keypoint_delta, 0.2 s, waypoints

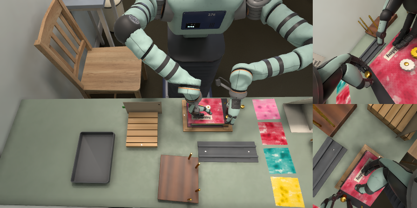R 170 791 341, 80 57 -19, -55 82 13, 35, tips 12 15 104, 20 63 105, 5 63 106. L 269 810 336, 0 100 1, 7 -1 100, 25, tips 12 -20 104, 20 -58 105, 6 -58 105. Base. Camera 883, -5 89 45, 100 5 0

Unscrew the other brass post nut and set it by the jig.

R500504500504495499499504500t500500500i500500500m500511501 L502500499521501495476501501t500500500i500500500m500500500 B500500500
